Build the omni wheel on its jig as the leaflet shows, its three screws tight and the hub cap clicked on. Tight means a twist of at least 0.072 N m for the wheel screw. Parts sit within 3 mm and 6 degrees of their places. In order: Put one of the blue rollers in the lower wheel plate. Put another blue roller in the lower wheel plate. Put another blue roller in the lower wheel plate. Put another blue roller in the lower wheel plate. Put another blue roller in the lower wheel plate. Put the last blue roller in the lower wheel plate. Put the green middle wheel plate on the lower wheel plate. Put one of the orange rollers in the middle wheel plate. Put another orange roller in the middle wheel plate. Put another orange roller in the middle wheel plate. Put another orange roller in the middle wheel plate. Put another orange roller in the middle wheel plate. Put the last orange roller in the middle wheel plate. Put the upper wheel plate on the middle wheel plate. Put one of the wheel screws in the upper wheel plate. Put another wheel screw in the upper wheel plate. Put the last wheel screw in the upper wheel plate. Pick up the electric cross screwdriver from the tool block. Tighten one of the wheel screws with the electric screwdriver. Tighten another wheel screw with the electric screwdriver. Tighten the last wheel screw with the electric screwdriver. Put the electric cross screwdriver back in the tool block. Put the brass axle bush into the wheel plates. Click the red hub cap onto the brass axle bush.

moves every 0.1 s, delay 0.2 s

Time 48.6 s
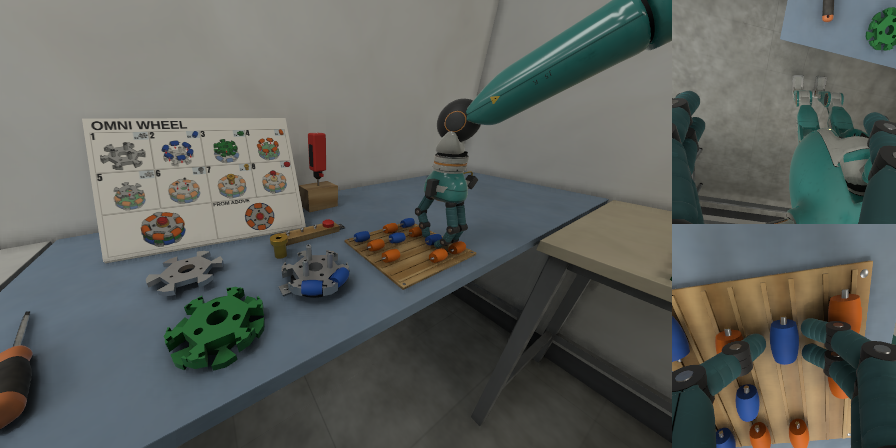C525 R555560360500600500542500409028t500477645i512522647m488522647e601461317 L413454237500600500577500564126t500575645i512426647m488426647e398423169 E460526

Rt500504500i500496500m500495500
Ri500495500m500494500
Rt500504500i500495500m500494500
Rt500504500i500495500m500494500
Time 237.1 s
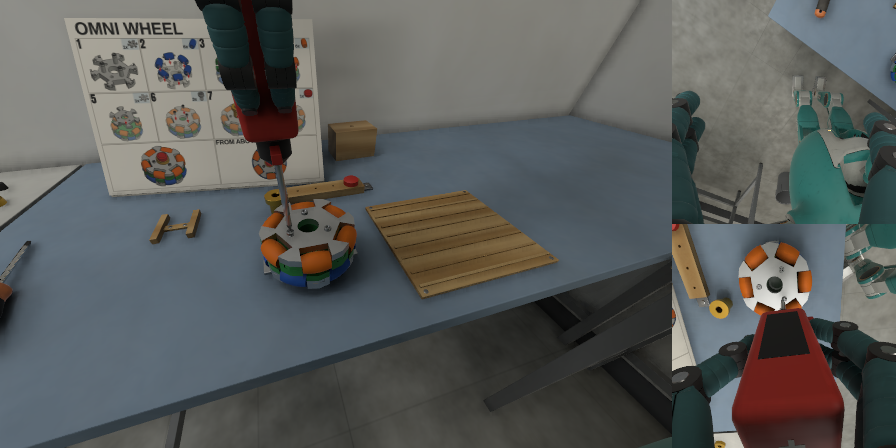C540 R487506298499600501521501402035t500475644i512526646m488528646e552446336 L412448231500600500570500571126t500575645i512426647m488426647e404418162 E454541

R500506500
R501507501
R501507501
hold
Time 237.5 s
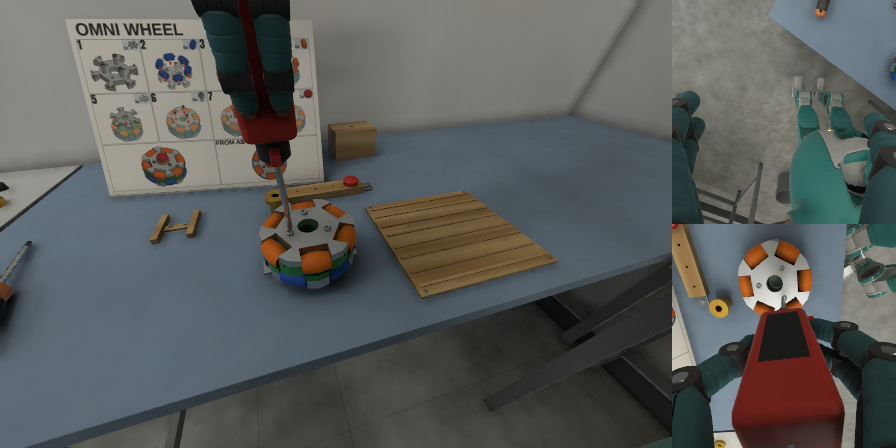C540 R486506298498600501521501402035t500475644i512526646m488528646e551447336 L412449231500600500570500571126t500575645i512426647m488426647e404418162 E454541

hold
hold
hold
R501505501
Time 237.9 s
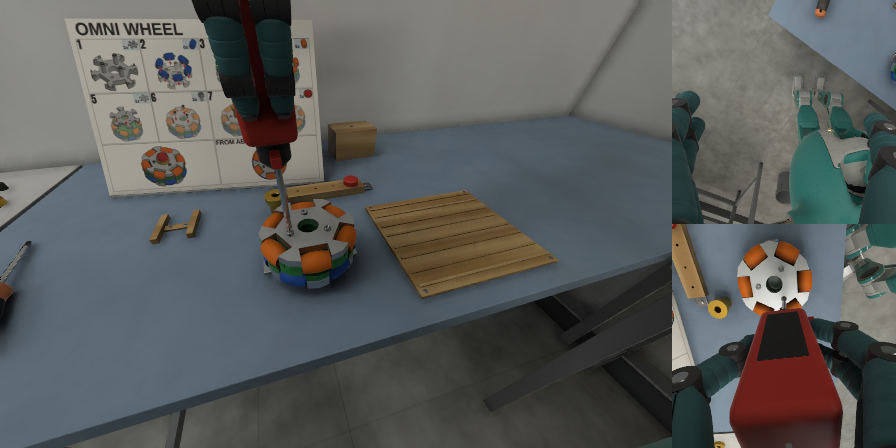C540 R486507298499600501521501402035t500475644i512526646m488528646e551447336 L412449231500600500570500571126t500575645i512426647m488426647e404418162 E454541

hold
R501505500
hold
hold
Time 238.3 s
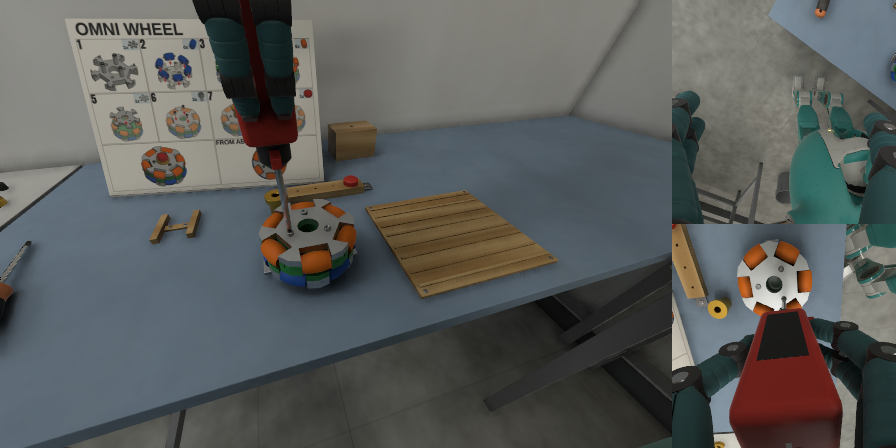C540 R486507298499600500521501402035t500475644i512526646m488528646e552447336 L412449231500600500570500571126t500575645i512426647m488426647e404418162 E454541

R500505501
hold
hold
hold
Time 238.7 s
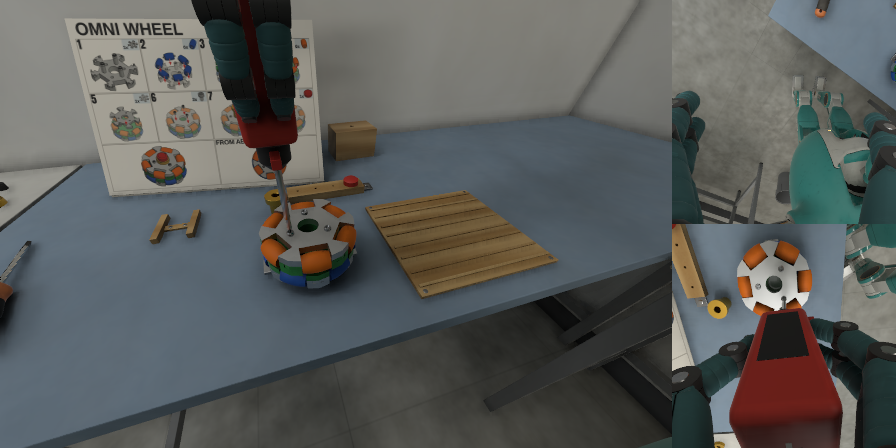C540 R486507298498600501521501402035t500475644i512526646m488528646e551447336 L412449231500600500570500571126t500575645i512426647m488426647e404418162 E454541

hold
R501505500
hold
hold
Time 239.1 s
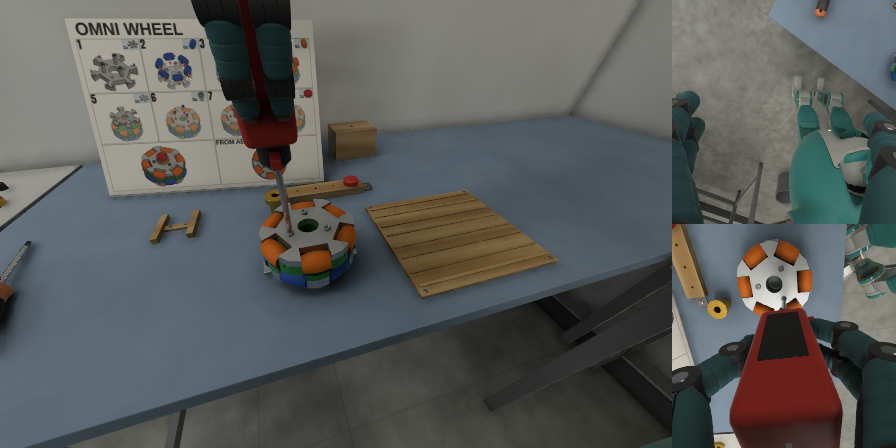C540 R486507298499600500521501402035t500475644i512526646m488528646e551447336 L412449231500600500570500571126t500575645i512426647m488426647e404418162 E454541

R500505501
hold
R501505501
hold
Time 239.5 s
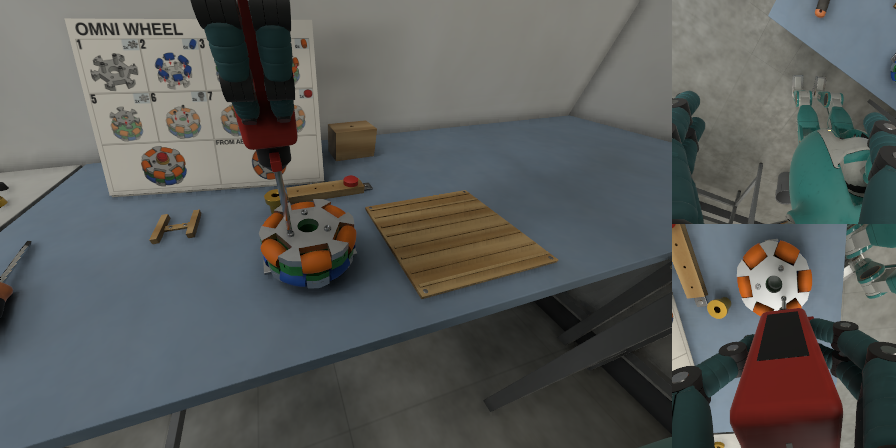C540 R486507298498600501521501402035t500475644i512526646m488528646e551447336 L412449231500600500570500571126t500575645i512426647m488426647e404418162 E454541

hold
hold
hold
hold
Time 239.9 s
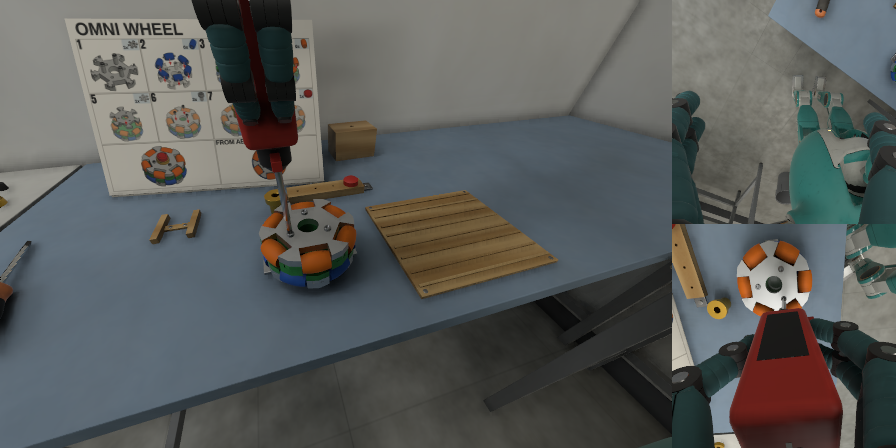C540 R486507298499600500521501402035t500475644i512526646m488528646e551447336 L412449231500600500570500571126t500575645i512426647m488426647e404418162 E454541

hold
hold
R500505500
hold
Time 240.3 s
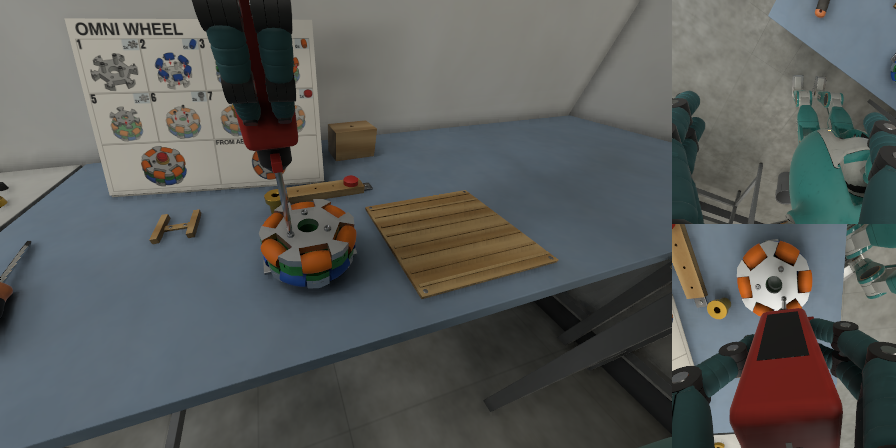C540 R486507298499600500521501402035t500475644i512526646m488528646e551448336 L412448231500600500570500571126t500575645i512426647m488426647e404418162 E454541

hold
hold
R501505501
hold
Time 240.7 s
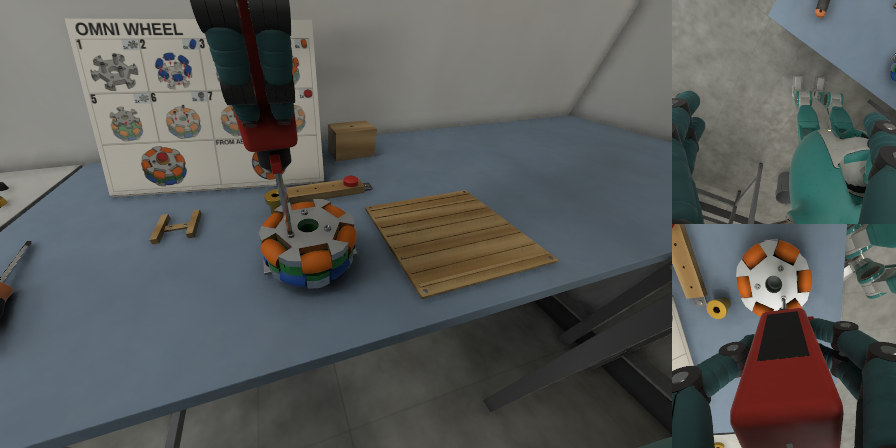C540 R486508298499600501521501402035t500475644i512526646m488528646e551448336 L412448231500600500570500571126t500575645i512426647m488426647e404418162 E454541

hold
hold
R501505501
hold
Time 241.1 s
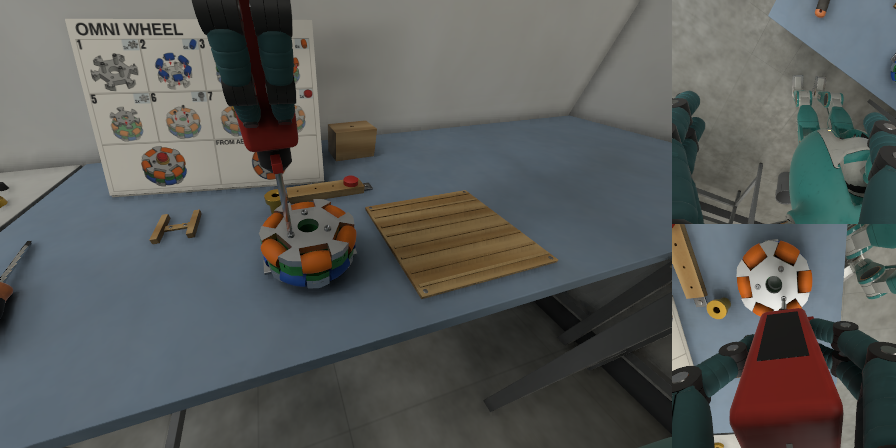C540 R486508298499600501521501402035t500475644i512526646m488528646e551448336 L412449231500600500570500571126t500575645i512426647m488426647e404418162 E454541

hold
hold
hold
hold
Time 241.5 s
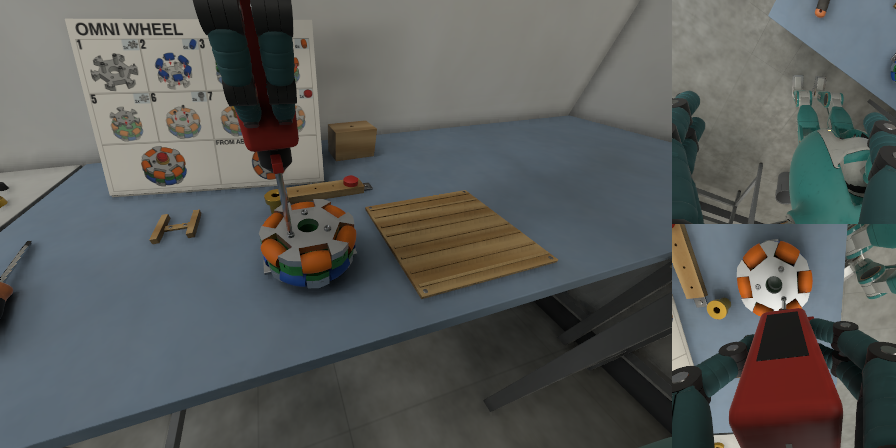C540 R486508298498600501521501402035t500475644i512526646m488528646e551448336 L412449231500600500570500571126t500575645i512426647m488426647e404418162 E454541

hold
hold
hold
hold
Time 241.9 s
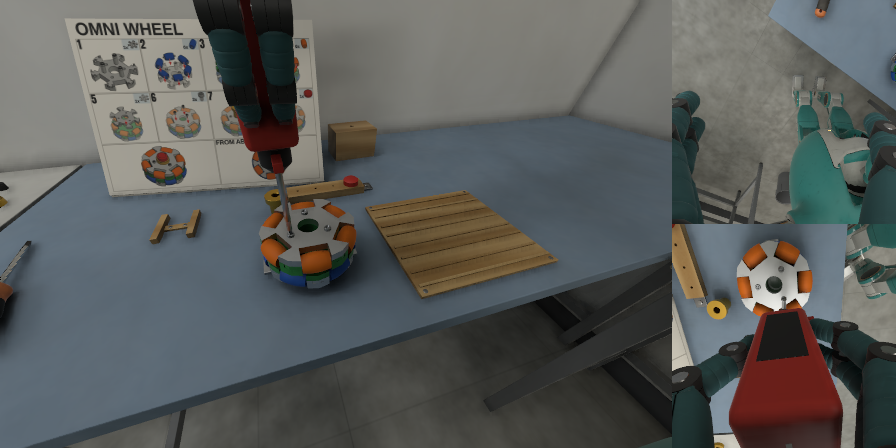C540 R486508298498600501521501402035t500475644i512526646m488528646e551448336 L412449231500600500570500571126t500575645i512426647m488426647e404418162 E454541

hold
hold
hold
R500503501
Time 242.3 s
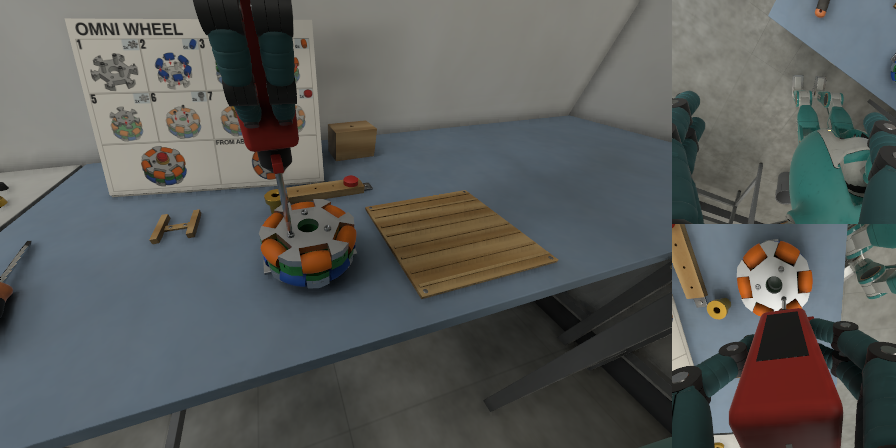C540 R486508298498600501521501402035t500475644i512526646m488528646e551448336 L412449231500600500570500571126t500575645i512426647m488426647e404418162 E454541

R501494502
R502484505
R505479520
R509484537
